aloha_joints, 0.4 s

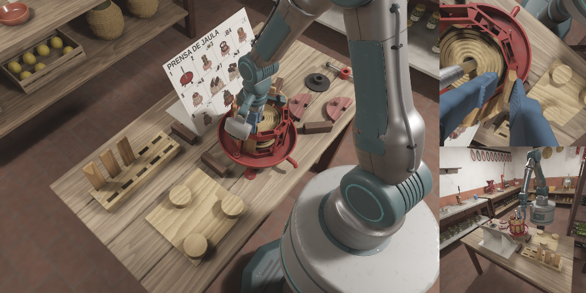R joints 16 24 133 0 23 -31, 404 -104 217, 0 0 -100, -26 97 0, 25. Torso joints 255. Base. Camera 98 430 1029, 35 -43 -83, -79 -62 -1
[0.272, 0.421, 2.315, 0.007, 0.404, -0.537, 0.27, 0.255, 0.000, 0.000, 0.000]

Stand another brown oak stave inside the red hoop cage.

[0.266, 0.400, 2.315, 0.004, 0.425, -0.528, 0.29, 0.255, 0.000, 0.000, 0.000]
